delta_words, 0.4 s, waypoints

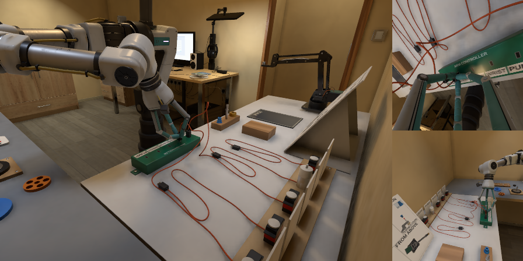R -57 298 634, 29 89 35, -95 23 21, 4, tips 0 -11 198, 0 0 197, -12 8 199. Camera 358, 1 40 91, 100 -1 0

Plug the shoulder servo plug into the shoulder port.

R right 1 down 12 tipnear 1 tipleft 1 open 14t498524490i492497498m528471481
